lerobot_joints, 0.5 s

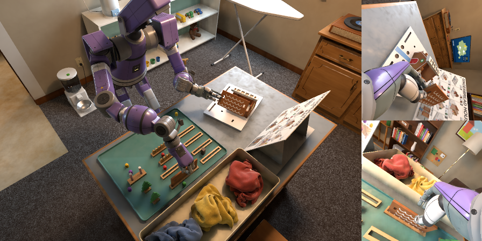R joints 107 26 -74 58 -123 61 -149, 727 -164 932, 0 0 -100, 100 6 0, 27, tips 15 26 125, 24 68 126, 6 68 126, -10 40 66. L joints 39 17 -29 125 133 94 4, 527 238 968, 97 21 9, 10 -75 65, 1, tips 14 -37 124, 24 -51 125, 6 -54 125, -10 -43 56. Torso joints 401. Base. Camera 1111 -478 1816, -52 40 -76, 61 79 -1
{"right_j1.pos": 107.2, "right_j2.pos": 26.2, "right_j3.pos": -73.8, "right_j4.pos": 58.3, "right_j5.pos": -122.5, "right_j6.pos": 61.0, "right_j7.pos": -148.9, "right_grip.pos": 28, "right_thumb_x.pos": 15.3, "right_thumb_y.pos": 26.1, "right_thumb_z.pos": 124.9, "right_index_x.pos": 23.8, "right_index_y.pos": 67.7, "right_index_z.pos": 125.6, "right_middle_x.pos": 6.2, "right_middle_y.pos": 67.9, "right_middle_z.pos": 125.7, "right_ring_x.pos": -9.9, "right_ring_y.pos": 40.1, "right_ring_z.pos": 65.6, "left_j1.pos": 39.3, "left_j2.pos": 16.5, "left_j3.pos": -29.5, "left_j4.pos": 124.5, "left_j5.pos": 133.4, "left_j6.pos": 94.0, "left_j7.pos": 3.5, "left_grip.pos": 1, "left_thumb_x.pos": 13.8, "left_thumb_y.pos": -36.6, "left_thumb_z.pos": 124.0, "left_index_x.pos": 24.0, "left_index_y.pos": -51.4, "left_index_z.pos": 124.5, "left_middle_x.pos": 6.4, "left_middle_y.pos": -53.5, "left_middle_z.pos": 124.8, "left_ring_x.pos": -10.0, "left_ring_y.pos": -42.9, "left_ring_z.pos": 55.6, "t1.pos": 401.3, "forward.pos": 0.0, "left.pos": 0.0, "turn_left.pos": 0.0}

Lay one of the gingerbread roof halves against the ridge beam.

{"right_j1.pos": 107.2, "right_j2.pos": 26.2, "right_j3.pos": -73.8, "right_j4.pos": 58.3, "right_j5.pos": -122.5, "right_j6.pos": 61.0, "right_j7.pos": -149.0, "right_grip.pos": 28, "right_thumb_x.pos": 15.1, "right_thumb_y.pos": 26.2, "right_thumb_z.pos": 124.9, "right_index_x.pos": 23.8, "right_index_y.pos": 67.8, "right_index_z.pos": 125.6, "right_middle_x.pos": 6.2, "right_middle_y.pos": 67.9, "right_middle_z.pos": 125.7, "right_ring_x.pos": -9.9, "right_ring_y.pos": 40.8, "right_ring_z.pos": 65.0, "left_j1.pos": 38.2, "left_j2.pos": 15.7, "left_j3.pos": -23.5, "left_j4.pos": 120.8, "left_j5.pos": 135.5, "left_j6.pos": 94.1, "left_j7.pos": 7.3, "left_grip.pos": 0, "left_thumb_x.pos": 18.5, "left_thumb_y.pos": -67.6, "left_thumb_z.pos": 109.0, "left_index_x.pos": 19.2, "left_index_y.pos": -35.2, "left_index_z.pos": 116.4, "left_middle_x.pos": 5.5, "left_middle_y.pos": -41.9, "left_middle_z.pos": 119.0, "left_ring_x.pos": -10.0, "left_ring_y.pos": -42.0, "left_ring_z.pos": 56.1, "t1.pos": 401.3, "forward.pos": 0.0, "left.pos": 0.1, "turn_left.pos": 0.0}
